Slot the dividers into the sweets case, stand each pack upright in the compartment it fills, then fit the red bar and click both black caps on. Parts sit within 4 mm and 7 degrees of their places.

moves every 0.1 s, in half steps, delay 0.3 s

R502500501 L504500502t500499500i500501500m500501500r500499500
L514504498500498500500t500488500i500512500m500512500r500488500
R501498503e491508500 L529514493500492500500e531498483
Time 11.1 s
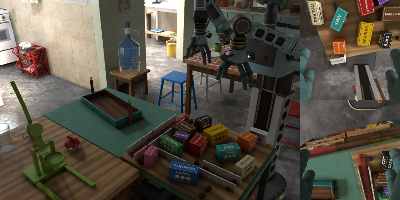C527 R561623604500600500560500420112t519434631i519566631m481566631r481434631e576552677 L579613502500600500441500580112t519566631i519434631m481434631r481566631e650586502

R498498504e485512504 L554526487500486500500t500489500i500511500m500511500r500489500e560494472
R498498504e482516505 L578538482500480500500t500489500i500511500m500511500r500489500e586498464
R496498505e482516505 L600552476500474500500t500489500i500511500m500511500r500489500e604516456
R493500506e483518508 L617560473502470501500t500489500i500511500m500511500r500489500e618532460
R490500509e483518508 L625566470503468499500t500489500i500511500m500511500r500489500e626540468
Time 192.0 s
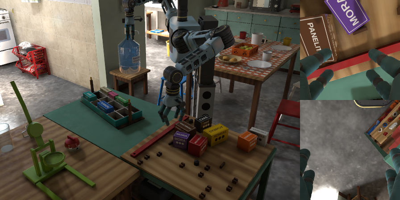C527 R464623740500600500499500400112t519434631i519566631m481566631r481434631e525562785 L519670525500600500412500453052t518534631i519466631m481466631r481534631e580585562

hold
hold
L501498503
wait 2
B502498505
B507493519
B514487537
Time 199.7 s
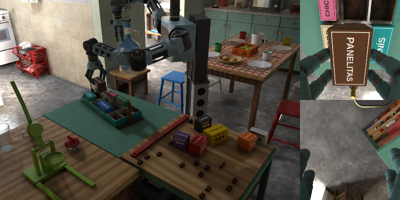C527 R444623732500600500516500401112t519434631i519566631m481566631r481434631e498562786 L415665635503600509422508439050t518533631i519467631m481467631r481533631e480620595

hold
hold
hold
hold
hold
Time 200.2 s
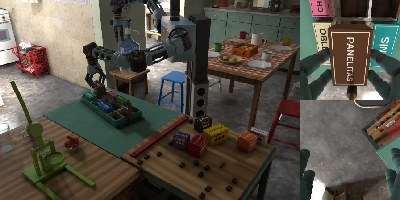C527 R444623731500600500516500401112t519434631i519566631m481566631r481434631e498562786 L414669635503600509421508439050t518533631i519467631m481467631r481533631e481622595

L503498497
L504498495
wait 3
L504504500
L504510500
L504514500
L503514497
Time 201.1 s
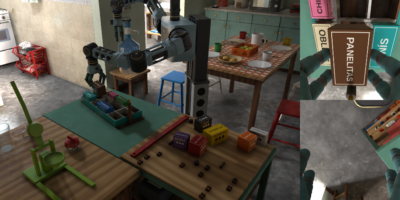C527 R444623731500600500516500401112t519434631i519566631m481566631r481434631e498562786 L415669635503600509421508439050t518533631i519467631m481467631r481533631e481622594

L501510492
L501506487
L501510492495500502500
L504516500490500502500
L506520507486500502500
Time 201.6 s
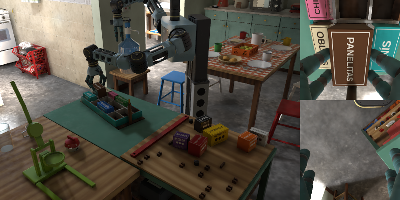C527 R444623731500600500516500401112t519434631i519566631m481566631r481434631e498562786 L415673634503600509421508439050t518533631i519467631m481467631r481533631e482623594

L508522512485500504500
L507518510488500503500
L505514504
hold
L503502499
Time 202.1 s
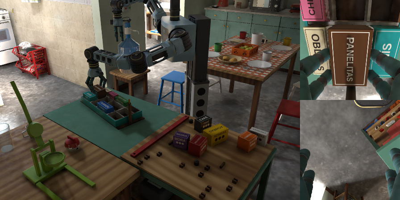C527 R444623732500600500516500401112t519434631i519566631m481566631r481434631e498562786 L415677635501600501421501438050t518533631i519467631m481467631r481533631e481624596

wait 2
Lt500488498i500520496m500520496r500481496
Lt500496499i500507499m500507499r500494499
Lt500501500i500499500m500499500r500501500
L503494497t500503500i500497500m500497500r500503500
L506476496t500504500i500495500m500495500r500504500
L510458491t500506500i500495500m500495500r500506500
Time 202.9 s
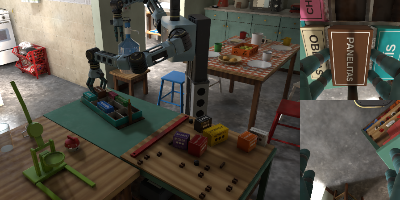C527 R444623732500600500516500401112t519434631i519566631m481566631r481434631e498562786 L415678635500600499421500438053t518534630i519466631m481465631r481534631e481624596

L524450476500498500500t500504500r500505500
L541452457500496500500m500498500r500503500
L564460430500492500500i500499500
L583466405501490498500
L597468390501490498500
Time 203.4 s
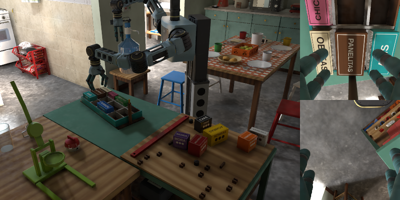C527 R444623732500600500516500401112t519434631i519566631m481566631r481434631e498562786 L418670632500600499422499437064t518540631i519460631m481460631r481540631e483622591

L604470384501490498500
L606470383501488498500
L606472383500488496500
L606470383500488496500
L606470383500488496500
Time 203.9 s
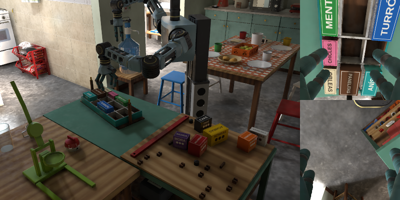C527 R444623731500600500516500401112t519434631i519566631m481566631r481434631e498562786 L438663609498600500427499432064t518540631i519460631m481460631r481540631e502621568

L608470384499488497500
L606472383499488497500
L606478383499488497500
L607486381501488498500
L609500382501488498500
